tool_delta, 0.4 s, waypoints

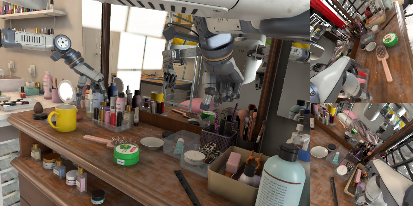R 148 118 490, 0 100 1, 59 -1 81, 28, tips 16 17 107, 16 77 108, 6 44 74, -10 40 66, -21 39 60. L -222 179 782, 3 99 12, -100 4 -2, 63, tips 15 6 124, 15 -100 125, 6 -43 74, -10 -40 66, -21 -39 59. Camera 325, 2 22 98, 100 -8 0

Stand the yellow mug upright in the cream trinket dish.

R500500500500500500500t500500500i500499500m500500500l500500500 L466613508495515494509t500505500i500495499m500500500r500500500l500500500
